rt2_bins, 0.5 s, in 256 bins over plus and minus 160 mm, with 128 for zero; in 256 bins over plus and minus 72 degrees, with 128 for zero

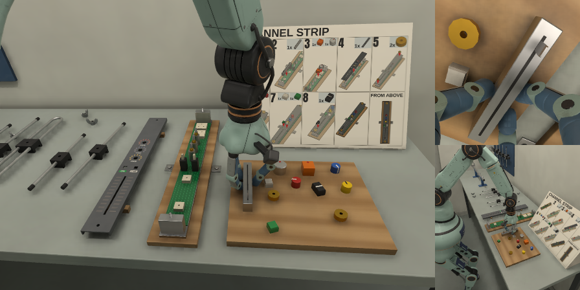R 417 -92 16, -1 0 -100, -29 96 0, 21, tips 0 -23 147, 11 8 148, -16 9 147. Base. Camera -7 -226 404, 76 34 -56, 38 -92 -5

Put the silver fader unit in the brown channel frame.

0 121 138 160 128 128 128 234 128 146 117 109 116 112 147 117 113 128 128 128
